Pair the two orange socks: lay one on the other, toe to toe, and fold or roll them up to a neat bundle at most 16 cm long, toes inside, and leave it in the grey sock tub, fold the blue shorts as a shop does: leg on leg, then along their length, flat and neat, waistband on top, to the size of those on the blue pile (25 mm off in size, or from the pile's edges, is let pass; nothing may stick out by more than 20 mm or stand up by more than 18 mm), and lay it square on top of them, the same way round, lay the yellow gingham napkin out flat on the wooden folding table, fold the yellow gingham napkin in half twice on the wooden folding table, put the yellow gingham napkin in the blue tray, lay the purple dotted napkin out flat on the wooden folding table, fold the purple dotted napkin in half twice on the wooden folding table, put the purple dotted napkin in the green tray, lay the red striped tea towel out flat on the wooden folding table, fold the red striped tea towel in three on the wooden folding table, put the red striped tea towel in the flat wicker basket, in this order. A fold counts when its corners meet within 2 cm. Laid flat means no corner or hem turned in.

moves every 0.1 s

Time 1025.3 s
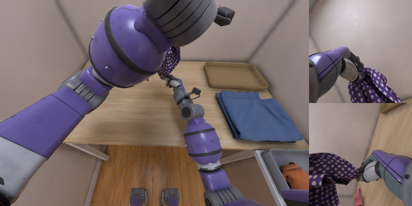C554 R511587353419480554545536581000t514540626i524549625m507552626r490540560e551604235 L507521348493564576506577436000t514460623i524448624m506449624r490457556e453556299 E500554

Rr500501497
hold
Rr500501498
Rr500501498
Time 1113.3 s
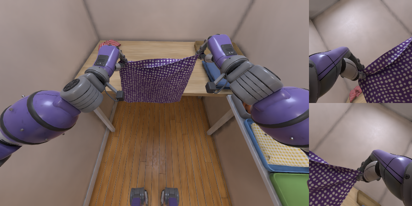C554 R543558346486566574488424564000t513541625i524549625m505552626r490543555e610570251 L469566345513565575489576436000t516463626i525451625m508450627r490457556e395569258 E500554

R497532496496500500500 L497535496496500501500e499507487
R496533496496500499500 L496535496496500501500
R496532497496501499500 L496535497496500501500
R496532497496501499500 L496535497496500501500
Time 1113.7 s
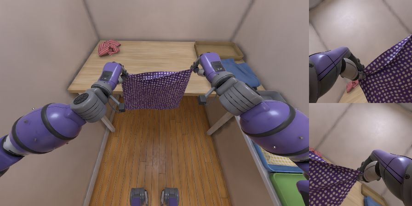C554 R542572345487570570488428569000t513541625i524549625m505552626r490543555e607575247 L467581344512570571488572431000t516463626i525451625m508450627r490457556e395573252 E500554

R496532496496500499500e496508492 L497534497496500501500
R496532496496500499500 L497534497496500500500
R497532499496500499500 L497533499495500500500e502505494
R497532503495500499500 L496532501495500501500e502504498
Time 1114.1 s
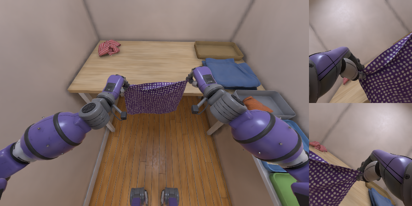C554 R540586344488574566486433573000t513541625i524549625m505552626r490543555e605579244 L466596343511574566488567427000t516463626i525451625m508450627r490457556e396576248 E500554

R496531507495500500500 L496530505495499501500e504504501
R496532511494500499500 L497530508494500501500
R497531514494500499500 L496526511494500501500
R497532515494500499500 L496526511494500501500
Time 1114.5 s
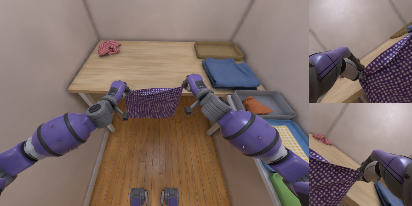C554 R539600348489580559486440578000t513541625i524549625m505552626r490543555e600583246 L464608346510580560487561421000t516463626i525451625m508450627r490457556e398577249 E500554

R498524512496500499500 L497521508496500501500
R498517508497500500500 L498515505497500501500
R499509505498500500500 L499508503
L500502501499500500500
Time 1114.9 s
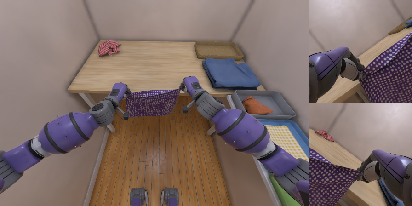C554 R538607352490582556485443581000t513541625i524549625m505552626r490543555e597585248 L463614348509582557487558419000t516463626i525451625m508450627r490457556e400579251 E500554

hold
L500500500
hold
hold
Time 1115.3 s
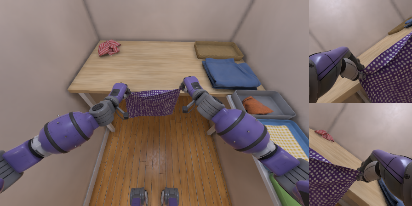C554 R538607352490582556485443581000t513541625i524549625m505552626r490543555e597585248 L463614348509582556487557419000t516463626i525451625m508450627r490457556e400579251 E500554

hold
hold
hold
hold
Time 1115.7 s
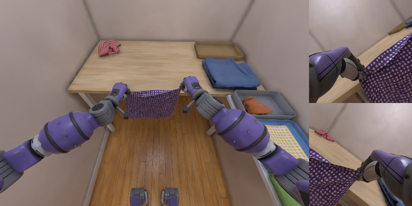C554 R538607351490582556485443581000t513541625i524549625m505552626r490543555e597585248 L463614348509582556487557419000t516463626i525451625m508450627r490457556e400579251 E500554

hold
hold
R500502503499500500500 L500501502499500500500
R500504507498500500500 L500501504498500500500
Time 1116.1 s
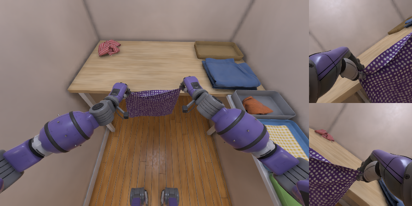C554 R538607352490583555485444581000t513541625i524549625m505552626r490543555e597585249 L463614349509583556487556418000t516463626i525451625m508450627r490457556e400579251 E500554

R500506511497500499500 L500502506497500501500
R500507513497500499500 L499502508497500501500
R500508514496500499500 L499502508496500501500
R500509514496500500500e497494516 L500503508496500501500
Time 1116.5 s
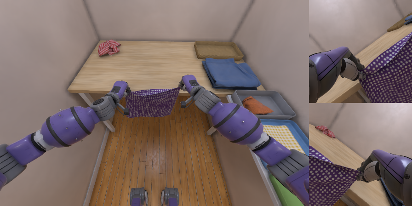C554 R538611358491586551484448584000t513542625i524549625m505552626r490543555e595584254 L463615352508586551486552416000t516463626i525451625m508450627r490457556e401578255 E500554

R500509514496500500500e497494516 L500503509496500501500
R500508514496500499500 L500503509496500500500
R500508515496500499500 L500502509496500500500
R500508514496500499500 L499502508496500501500
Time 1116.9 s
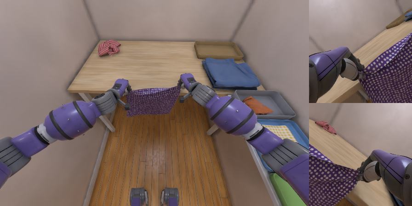C554 R538615364492589546484453587000t513542625i524549625m505552626r490543555e593582260 L463617356508588546486547413000t516463626i525451625m508450627r490457556e402576259 E500554

R500507511496500500500 L499501506496500501500
R500505508 L500501505
R501502504499500500500
hold
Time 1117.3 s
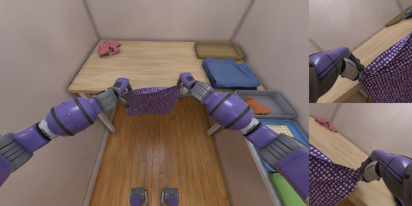C554 R538617367492590543484456589000t513542625i524549625m505552626r490543555e591581264 L463617357507590544485544411000t516463626i525451625m508450627r490457556e403575261 E500554

hold
R500500500
hold
L499500500499500500500
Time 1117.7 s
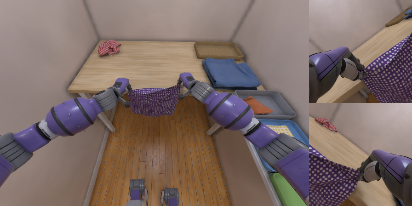C554 R538617367492590543484456589000t513542625i524549625m505552626r490543555e591581264 L463617357507590544485544411000t516463626i525451625m508450627r490457556e403575261 E500554

B502500500
B509500500
B520500500
B534500500
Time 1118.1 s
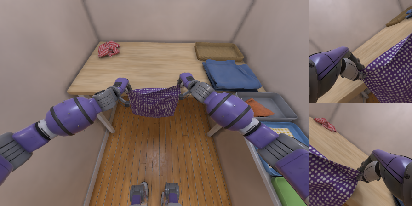C554 R538616367492590543484456588000t513542625i524549625m505552626r490543555e591581263 L463617357507590543485544411000t516463626i525451625m508450627r490457556e402575261 E500554

B546500500
B554501501
B561501501
B564501501
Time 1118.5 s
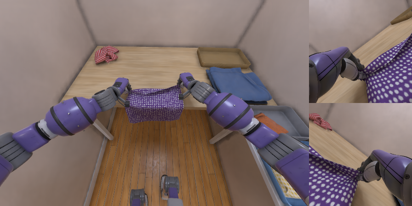C554 R538616367492590543484456588000t513542625i524549625m505552626r490543555e591581261 L463617357507590543486544411000t516463626i525451625m508450627r490457556e403575258 E500554

B564500500
B561500500
B556500500
B548501501
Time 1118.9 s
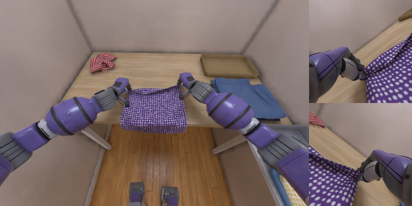C554 R538617366492590543484456589000t513542625i524549625m505552626r490543555e591581261 L463617357507590543485543411000t516463626i525451625m508450627r490457556e402575259 E500554

B538501501
B527500500
B513500500
L501498497501500500500
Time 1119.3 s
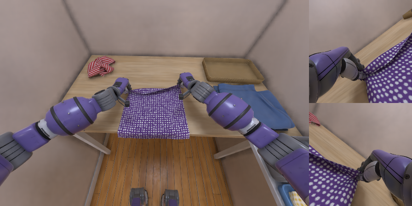C554 R538617366492590543484457589000t513542625i524549625m505552626r490543555e591581263 L463618357507590543485543411000t516463626i525451625m508450627r490457556e402575261 E500554

hold
hold
hold
hold
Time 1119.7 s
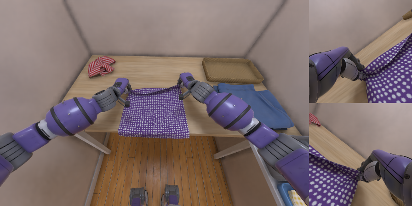C554 R538617366492590543484456589000t513542625i524549625m505552626r490543555e591581264 L463617357507590543486544411000t516463626i525451625m508450627r490457556e402575261 E500554

hold
hold
hold
hold
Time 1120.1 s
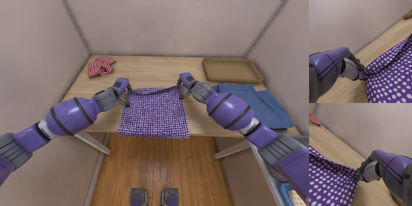C554 R538617367492590543484456588000t513542625i524549625m505552626r490543555e591581264 L463617357507590543486544411000t516463626i525451625m508450627r490457556e402575261 E500554

hold
hold
hold
hold
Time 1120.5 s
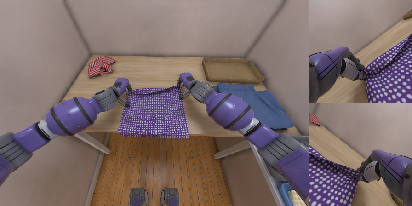C554 R538617367492590543484456588000t513542625i524549625m505552626r490543555e591581264 L463617357507590543486544411000t516463626i525451625m508450627r490457556e403575261 E500554

hold
hold
hold
hold
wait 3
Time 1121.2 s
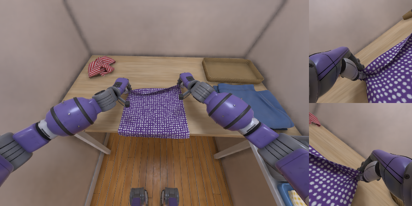C554 R538617367492590543484456588000t513542625i524549625m505552626r490543555e591581264 L463617357507590543486544411000t516463626i525451625m508450627r490457556e403575261 E500554

hold
hold
hold
hold
